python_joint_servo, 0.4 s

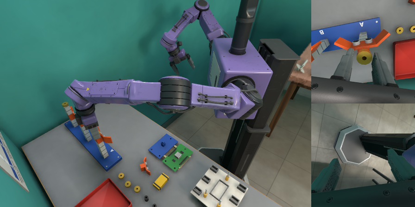R joints 152 59 36 136 -9 -108 10, 255 -222 191, -49 -1 -87, -86 16 48, 94. L joints 121 26 39 58 -19 -93 73, 639 294 186, 0 0 -100, -51 86 0, 38. Torso joints 712. Base. Camera 305 772 758, 11 -76 -64, -99 -10 -6
right.servo_j([2.644, 1.023, 0.624, 2.375, -0.156, -1.893, 0.170])
right.gripper.move(0.094)
left.servo_j([2.106, 0.456, 0.680, 1.017, -0.335, -1.626, 1.274])
left.gripper.move(0.038)
torso.move(0.712)
base.move(0.000, 0.000, 0.000)

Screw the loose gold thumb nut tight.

right.servo_j([2.643, 1.023, 0.624, 2.375, -0.158, -1.891, 0.169])
left.servo_j([2.181, 0.350, 0.440, 1.021, -0.133, -1.531, 2.230])
